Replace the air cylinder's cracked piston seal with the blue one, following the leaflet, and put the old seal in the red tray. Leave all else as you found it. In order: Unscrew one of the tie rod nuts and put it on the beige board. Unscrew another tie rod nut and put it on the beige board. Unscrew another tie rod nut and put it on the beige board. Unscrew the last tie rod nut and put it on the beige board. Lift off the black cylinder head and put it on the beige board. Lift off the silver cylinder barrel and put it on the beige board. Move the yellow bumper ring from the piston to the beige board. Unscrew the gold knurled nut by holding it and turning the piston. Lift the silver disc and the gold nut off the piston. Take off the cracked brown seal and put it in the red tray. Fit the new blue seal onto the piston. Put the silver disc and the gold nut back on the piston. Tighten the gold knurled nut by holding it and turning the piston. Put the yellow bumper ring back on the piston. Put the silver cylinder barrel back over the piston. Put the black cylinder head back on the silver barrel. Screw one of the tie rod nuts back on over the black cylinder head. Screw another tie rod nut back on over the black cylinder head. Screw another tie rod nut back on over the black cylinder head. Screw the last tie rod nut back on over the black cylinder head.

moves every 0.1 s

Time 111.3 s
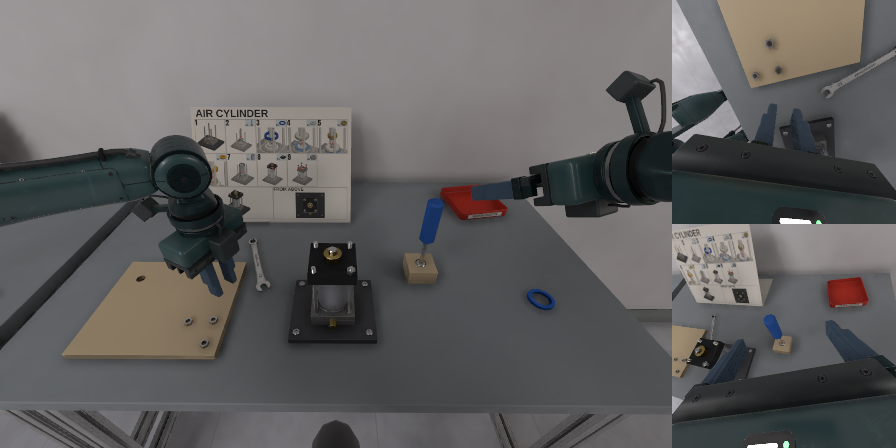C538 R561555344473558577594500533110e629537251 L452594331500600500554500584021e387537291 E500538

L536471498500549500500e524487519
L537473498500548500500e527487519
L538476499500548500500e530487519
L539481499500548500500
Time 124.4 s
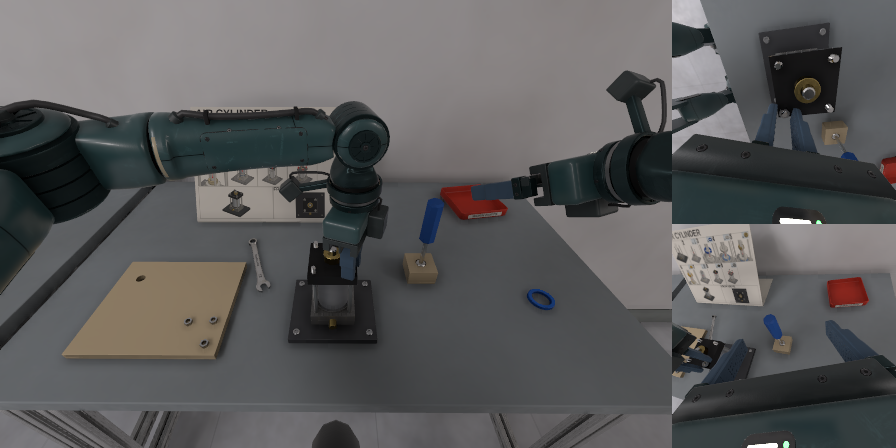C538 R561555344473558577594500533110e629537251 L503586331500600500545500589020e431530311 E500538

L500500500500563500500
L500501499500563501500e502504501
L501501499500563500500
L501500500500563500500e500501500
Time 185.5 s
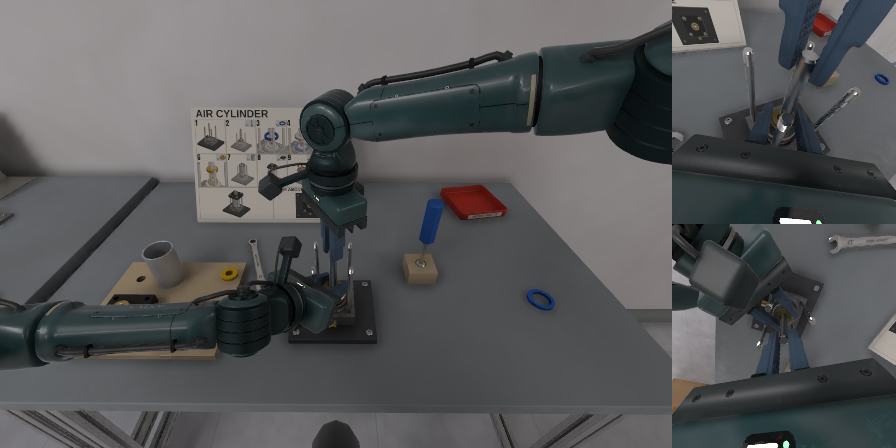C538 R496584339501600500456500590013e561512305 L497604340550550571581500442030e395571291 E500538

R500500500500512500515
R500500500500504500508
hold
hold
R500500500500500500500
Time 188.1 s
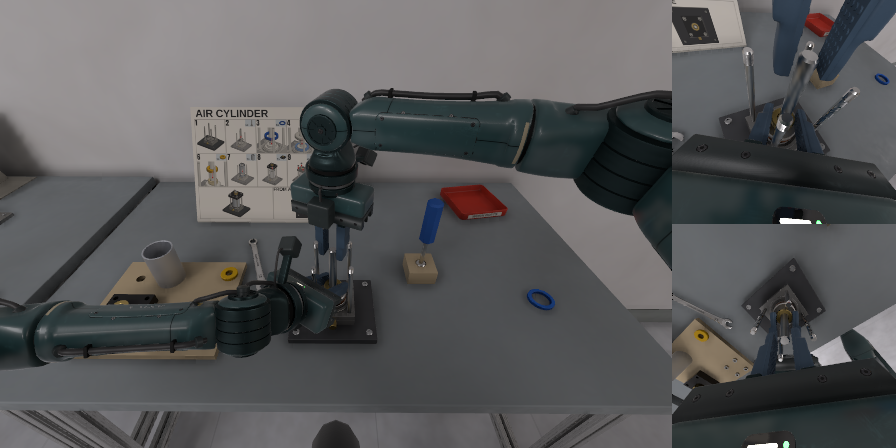C538 R496584338499600499595500468021e565527309 L497604340550550571581500442030e395571291 E500538

R500500499500437500500
R500500499500438500500e500505501
R500499500500439500500
R500500500500447500500
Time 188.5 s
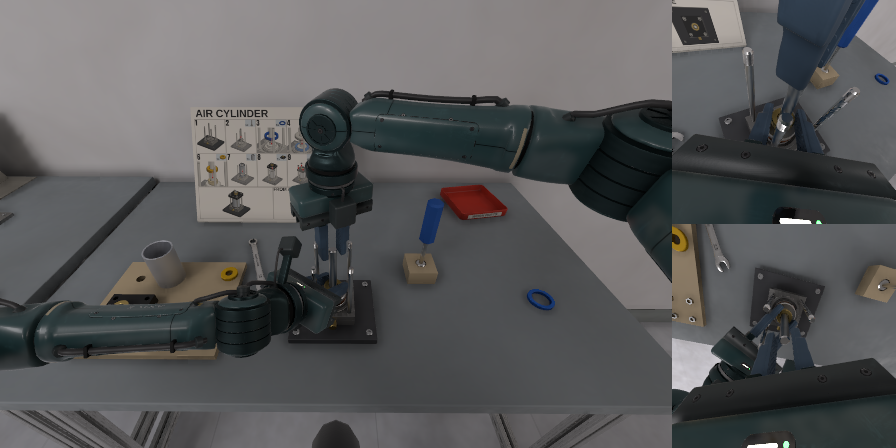C538 R496584338500600499585500552021e565529310 L497604340550550571581500442030e395571291 E500538

R501500500500459500500
R501500500500475500500
R500500500500488500479e499498500
R500500500500496500500
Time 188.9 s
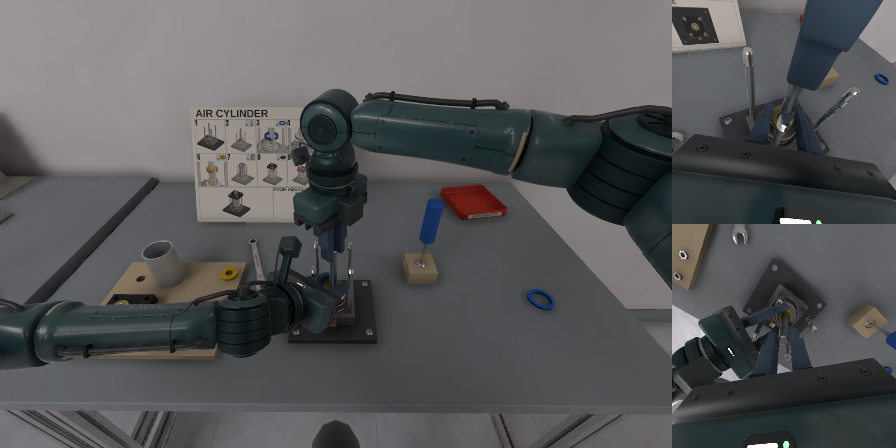C538 R496584338500600499565500576014e565531310 L497604340550550571581500442030e395571291 E500538

hold
hold
R500500500500504500500
R500499500500525500500
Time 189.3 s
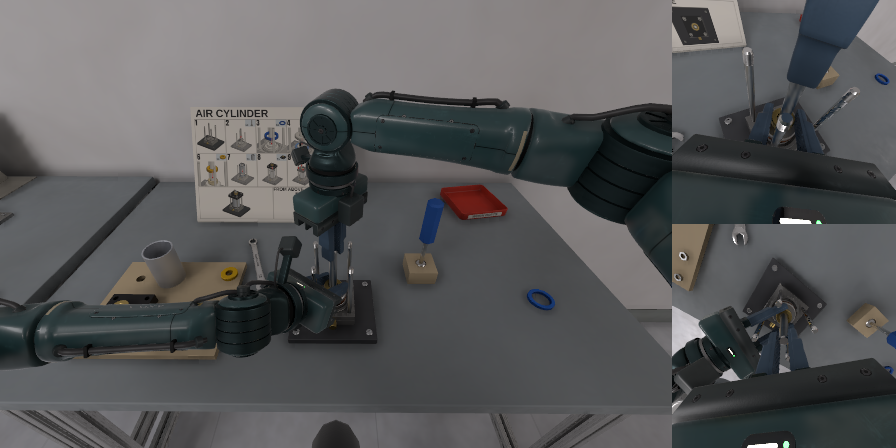C538 R496584338500600499568500573013e565530310 L497604340550550571581500442030e395571291 E500538

R500499500500548500500e500494499 L500500499
R500499500500561500500
R500500500500563500500
R500500500500562500500e500494499
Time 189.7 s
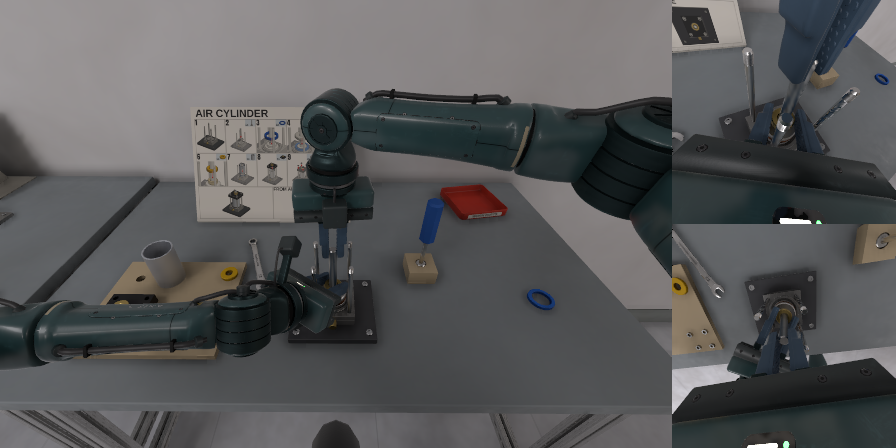C538 R496584338499600499600501497013e565529309 L497604340550550571581500442030e395571291 E500538

R500500500500562500500
R500500499500563499500
R500499499500563499500e498494499
R500500499500563500500
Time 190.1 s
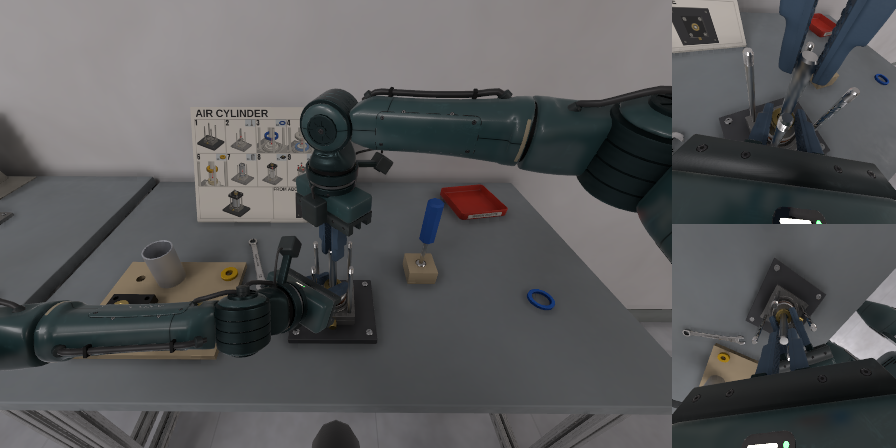C538 R496584338499600500560500420013e565526309 L497604340550550571581500442030e395571291 E500538

R499500500500563500500e497492499 L500500499
R500500500500563500500
R500500500500563500500
R500500499500563500500e499492498
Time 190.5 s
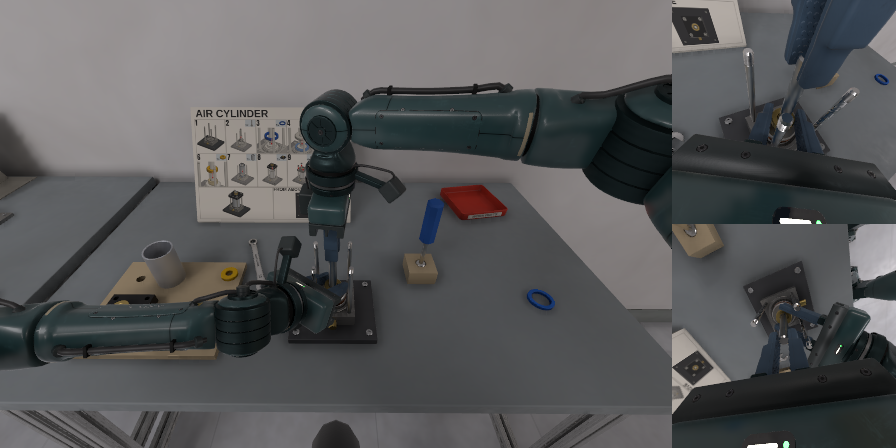C538 R496584338499600501474501403013e565524309 L497604340550550571581500442030e395571291 E500538

R500500500499563500500
R500500500499562500500e497490498
R500500500500563500500
R500500499500563500500
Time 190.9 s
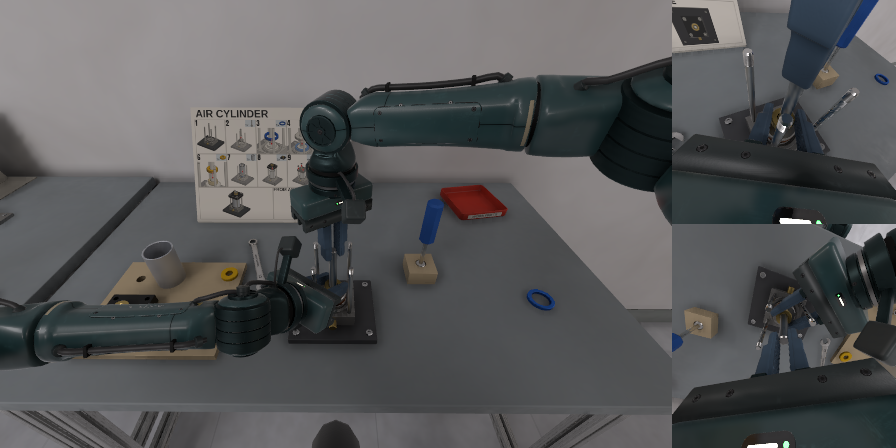C538 R496584339500600501409500460013e564520308 L497604340550550571581500442030e395571291 E500538

R500500499500563500500e498490497
R500500500500563500500
R500500500500563500500 L500500500
R500501500500563500500e496488496
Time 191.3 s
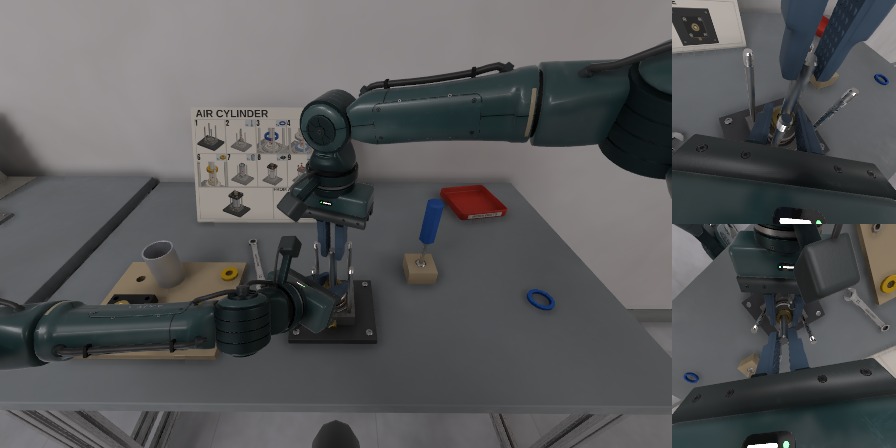C538 R496584339500600500411500546013e563516307 L497604340550550571581500442030e395571291 E500538

R500501500500562500500
R500501500500553499500
R500501500500541499500
R500501500500525500500
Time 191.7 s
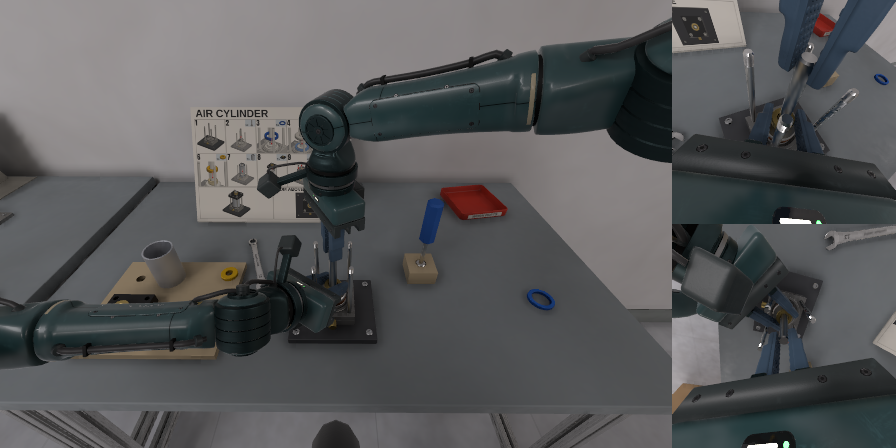C538 R496584339501600500461500592013e561512306 L497603340550550570581500442030e395570291 E500538

R500501500500512500515
R500501500500504500508
hold
hold
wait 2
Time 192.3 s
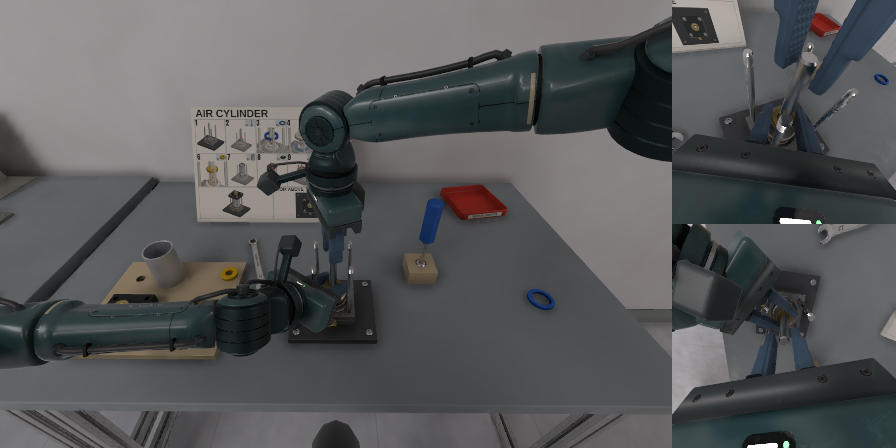C538 R496584339501600500467500594021e561512305 L497603340550550571581500442030e395570291 E500538

R500499500500475500500e501502501
R500499500500450500500
R500500500500438500500e504510503
R500500500500438500500
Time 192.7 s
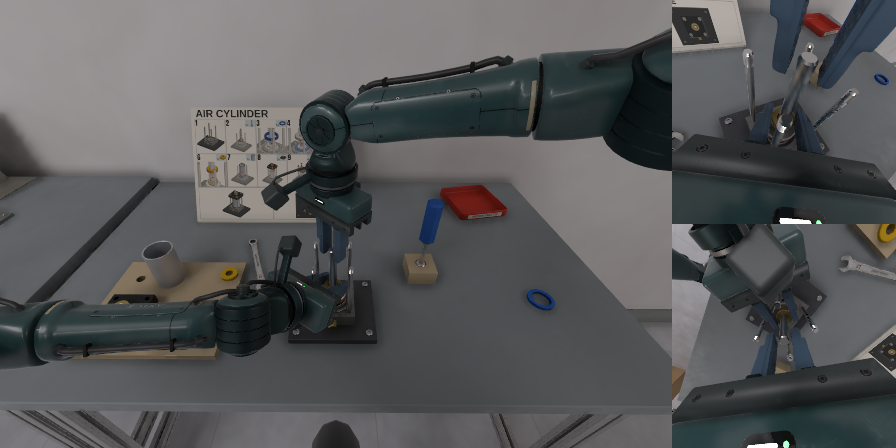C538 R496584339500600501421500562021e562515306 L497603340550550571581500442030e395570291 E500538

R500500500500437500500
R501500501500438500500e503509503
R501500501500438500500
R500499500500437500500
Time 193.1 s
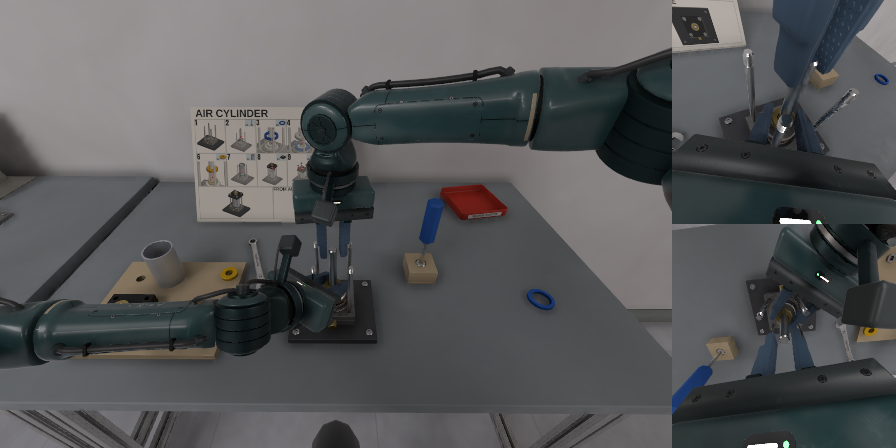C538 R496584339500600501403500477021e564519307 L497603340550550571581500442030e395570291 E500538

R500500500500437500500e501510503
R500500500500437500500
R500500500500438499500e501506501
R500500500500438500500
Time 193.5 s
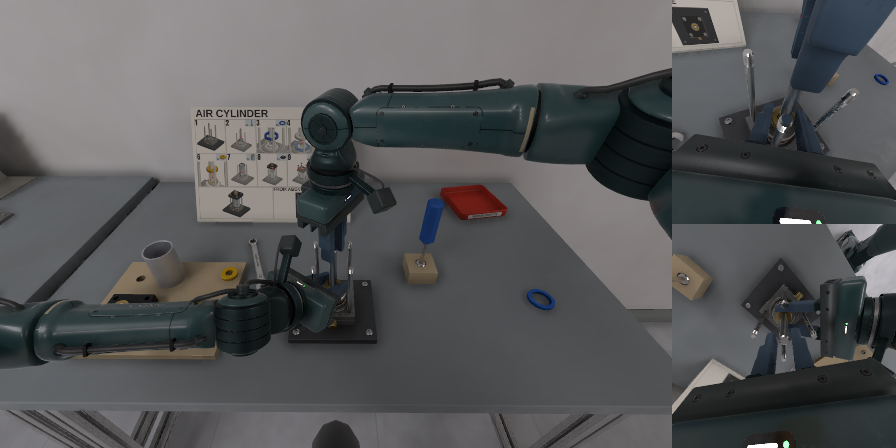C538 R496584339499600500457500410021e565523308 L497603340550550571581500442030e395570291 E500538

R500501500500437500500e501506501
R500501500500437500500
R500500500501437500500
R500500500500437500500e501505501
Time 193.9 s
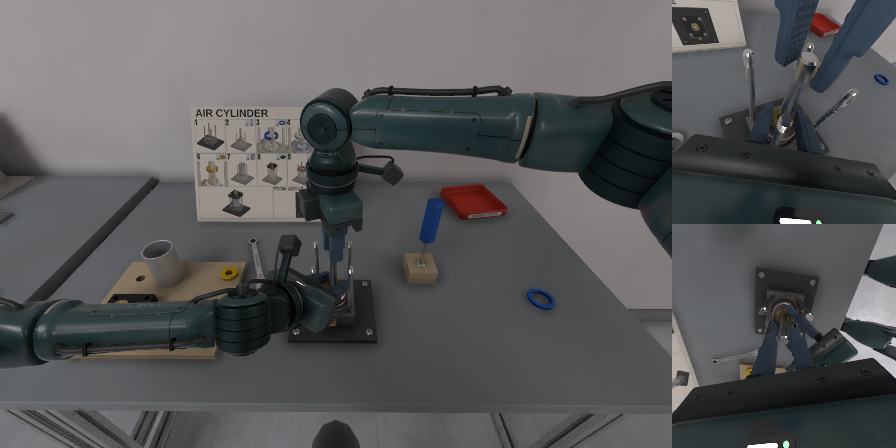C538 R496584339499600500544500410021e565526309 L497603340550550571581500442030e395570291 E500538

R500500500500437500500
R499500500500437500500
R499500499500438500500e500505501
R500500500500438500500
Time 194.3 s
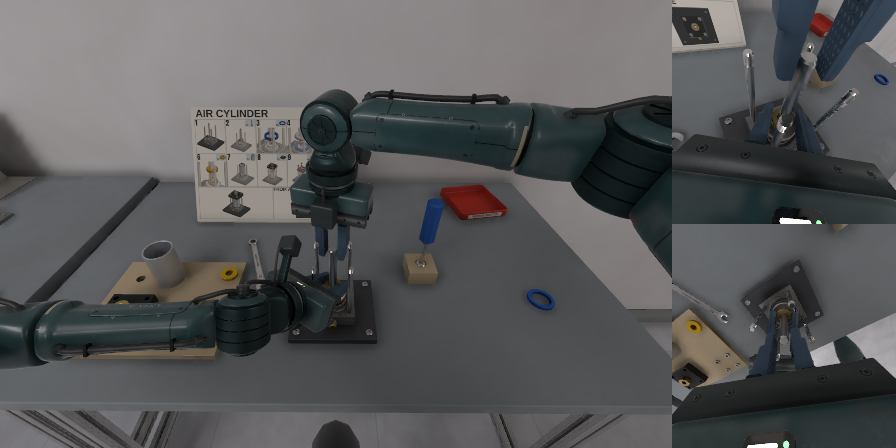C538 R496584338500600499598500478021e565528309 L497604340550550571581500442030e395570291 E500538

R500499500500437500500
R501500500500439500500e502504500
R500500500500448500500
R500500501500459500500
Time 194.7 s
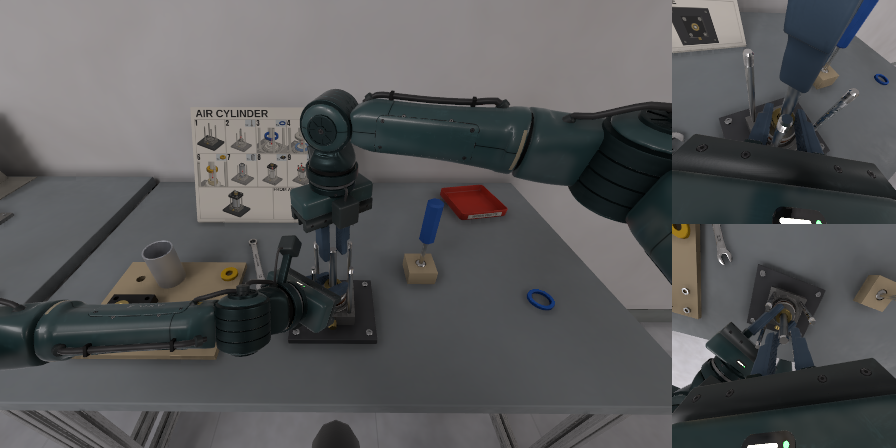C538 R496584338501600499581500558021e565530310 L497604340550550571581500442030e395570291 E500538

R500500500500475500500
R500500500500488500479
R500500500500496500500
hold
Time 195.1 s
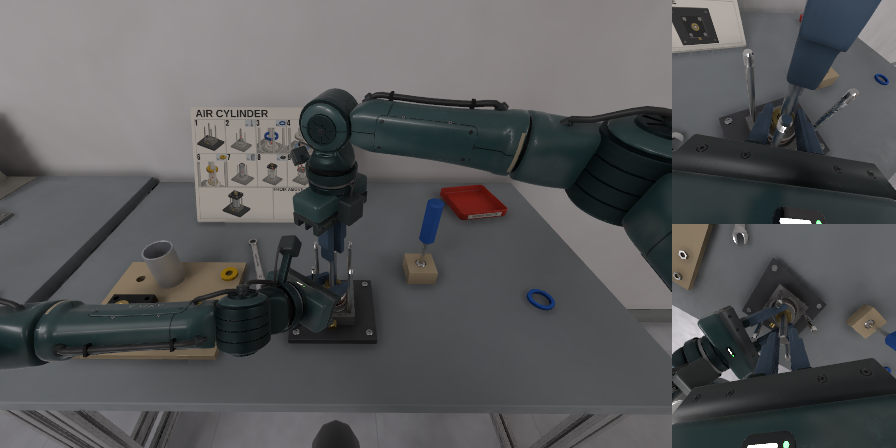C538 R496584339501600499565500576014e565531310 L497604340550550571581500442030e395570291 E500538

hold
R500500500500504500500
R500500500500525500500e501496499
R500501500500548500500 L501500500
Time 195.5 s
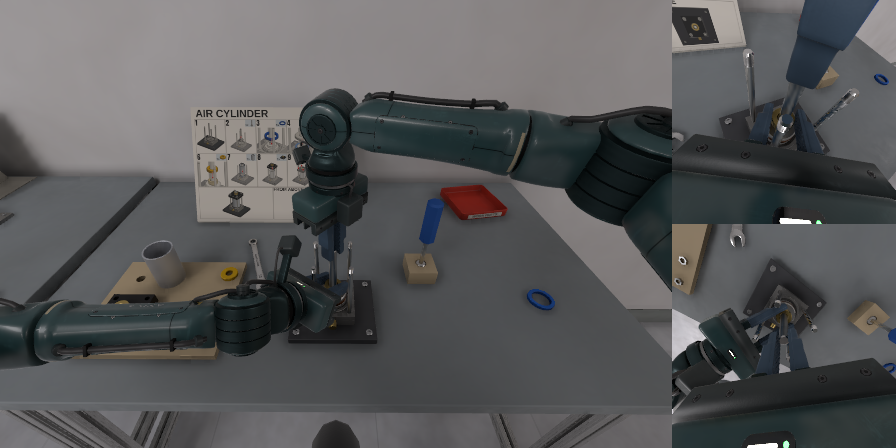C538 R496584339501600499574500567013e565530310 L497604340550550571581500442030e395570291 E500538

R500501500500560500500e500494499
R500501500500562500500
R500501499500563500500 L501500499
R500501499500563500500e500494499
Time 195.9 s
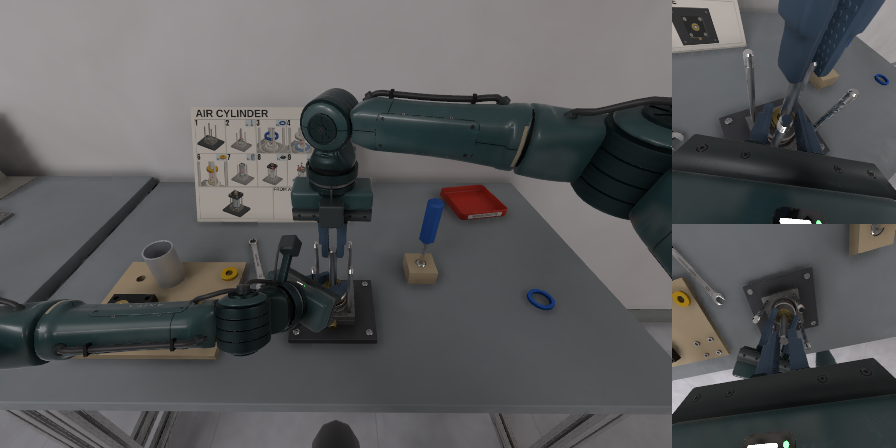C538 R496584338500600499599500486013e565529310 L497603340550550571581500442030e395570291 E500538

R500501500500562500500 L500500499
R500501500500562500500
R500501500500563500500e498493499
R500501500500563500500
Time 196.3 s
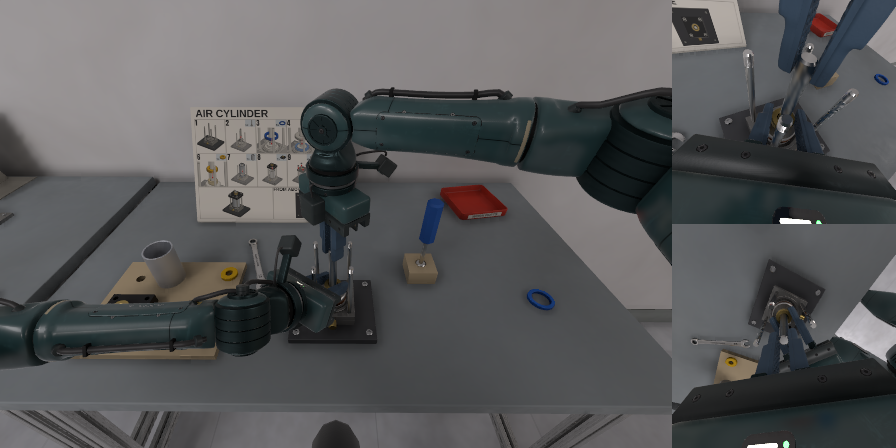C538 R496584338499600500551501414013e565526309 L497603340550550571581500442030e395570291 E500538

R500501500500563500500
R500501500500564500500e497492499
R500501500500564500500
R500501500500562500500
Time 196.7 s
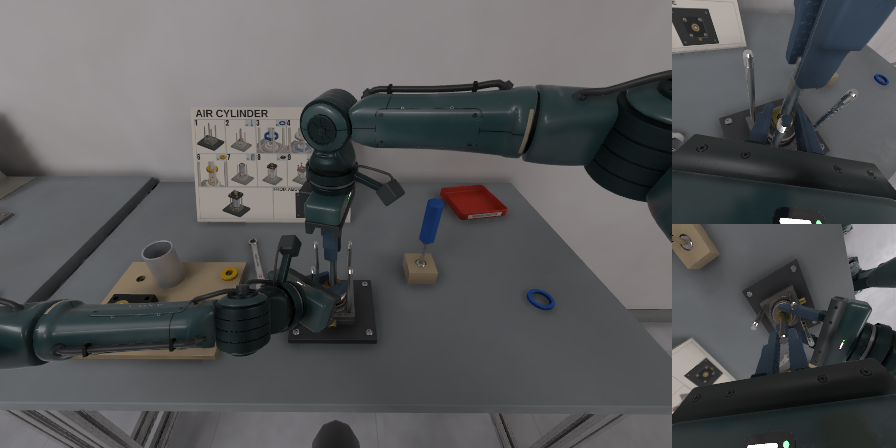C538 R496584339499600501464501407013e565523308 L497603340551550571581500442030e395570291 E500538

R499501500500563500500e497492498 L500500499
R499500500500562500500
R499500500500563500500e497491498
R500501500500563500500 L501500499
